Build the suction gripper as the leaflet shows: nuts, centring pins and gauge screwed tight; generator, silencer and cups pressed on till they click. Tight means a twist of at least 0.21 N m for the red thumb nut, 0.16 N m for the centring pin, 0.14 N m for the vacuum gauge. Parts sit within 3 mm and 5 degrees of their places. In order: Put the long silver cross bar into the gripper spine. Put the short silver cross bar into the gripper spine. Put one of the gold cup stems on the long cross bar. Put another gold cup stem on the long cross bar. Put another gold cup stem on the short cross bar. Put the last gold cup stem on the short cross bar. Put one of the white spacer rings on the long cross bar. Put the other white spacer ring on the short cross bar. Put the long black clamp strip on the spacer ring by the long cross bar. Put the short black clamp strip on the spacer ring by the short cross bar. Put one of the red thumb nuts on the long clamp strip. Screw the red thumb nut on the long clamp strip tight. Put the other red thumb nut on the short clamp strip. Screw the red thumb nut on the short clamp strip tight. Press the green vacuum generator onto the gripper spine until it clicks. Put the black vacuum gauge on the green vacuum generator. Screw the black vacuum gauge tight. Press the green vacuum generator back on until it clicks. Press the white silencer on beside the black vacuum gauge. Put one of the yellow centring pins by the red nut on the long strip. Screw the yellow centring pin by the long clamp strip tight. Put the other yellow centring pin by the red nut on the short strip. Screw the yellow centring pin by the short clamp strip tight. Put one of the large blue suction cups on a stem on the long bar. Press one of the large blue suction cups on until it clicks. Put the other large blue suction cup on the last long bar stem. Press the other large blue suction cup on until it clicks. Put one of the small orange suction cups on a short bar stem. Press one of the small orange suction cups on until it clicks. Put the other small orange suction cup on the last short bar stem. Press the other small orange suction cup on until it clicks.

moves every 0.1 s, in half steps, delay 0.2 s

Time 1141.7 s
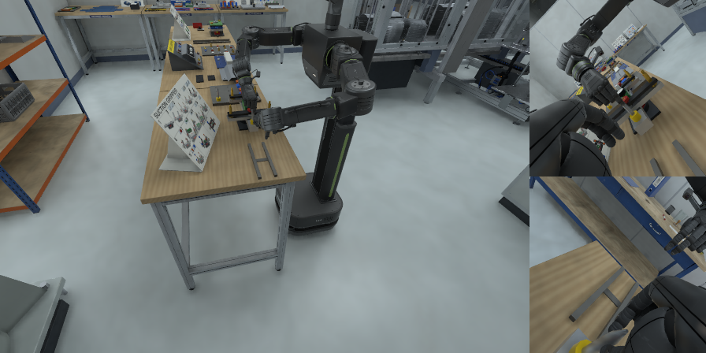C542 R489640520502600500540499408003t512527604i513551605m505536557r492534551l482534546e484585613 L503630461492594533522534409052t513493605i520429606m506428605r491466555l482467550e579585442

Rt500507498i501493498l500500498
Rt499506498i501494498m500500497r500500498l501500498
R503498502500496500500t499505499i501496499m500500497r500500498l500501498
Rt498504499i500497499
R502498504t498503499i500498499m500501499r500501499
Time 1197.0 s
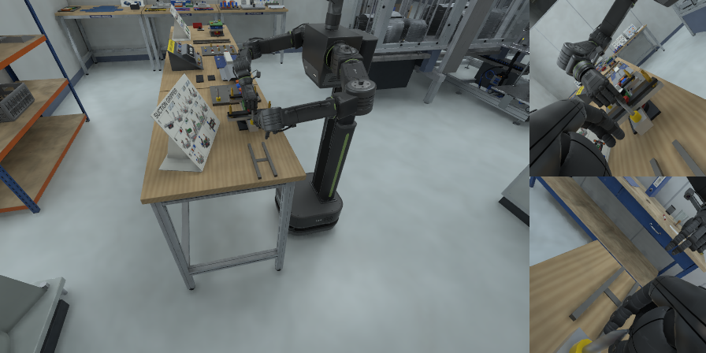C542 R489640520501600499537499407000t505534604i518547605m506537564r492535558l482533551e486598615 L503630461492594533522534409052t513493605i520429606m506428605r491466555l482467550e579585442

hold
Rt502495501i500503500
Rt500492501i502505500
Rt499493501
Rt497497500i504501500
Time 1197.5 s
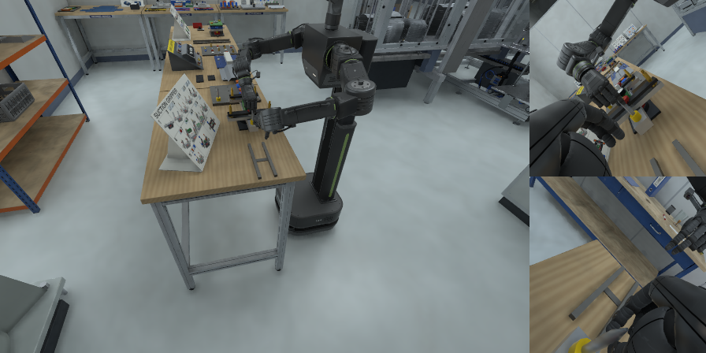C542 R488640520501600499537499407001t506530604i517551605m506537564r492535558l482533551e486598615 L502631461493594533522534409052t513493605i520429606m506428605r491466555l482467550e579585442

Rt495502500i505498500
Rt495504500i506496500
Rt497505500i504495500
Rt501506500i499494499
Rt506508500i495492498
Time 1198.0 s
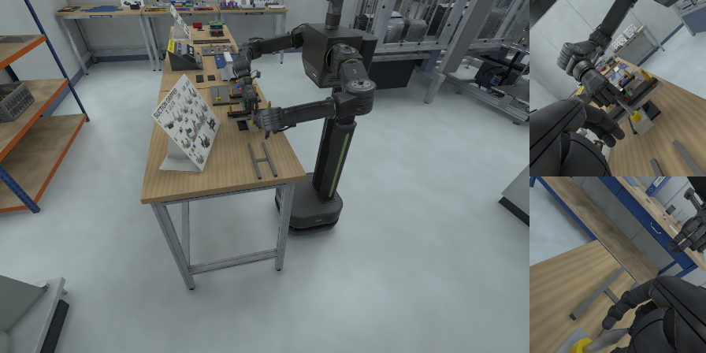C542 R488640520501600499537499407001t500530604i524549605m506537564r492535558l482533551e486598615 L503631461493594533522534409052t513493605i520429606m506428605r491466555l482467550e579585442

Rt509509499i494490497
Rt509505500i496494499
Ri498495499
hold
Rt507504499i498495498
Ri498495497
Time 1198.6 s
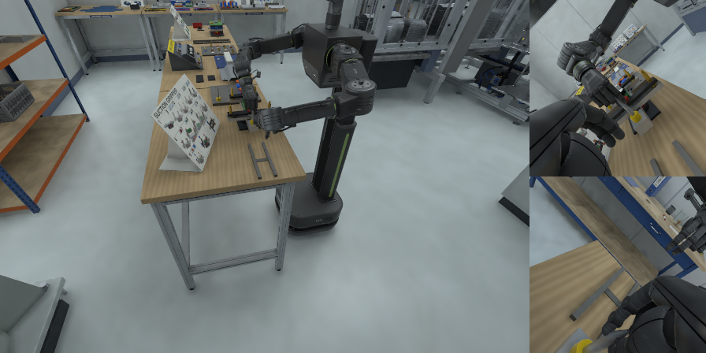C542 R489640520501600499537499407000t505534604i520546605m506537564r492535558l482533551e486598615 L503630461492594533522534409052t513493605i520429606m506428605r491466555l482467550e579585442

hold
Rt507504499i498494497
hold
Ri498494498
Rt499497500i500502500
Rt498494500i503504500
Rt497494500i503504500
Rt497496500i503502500
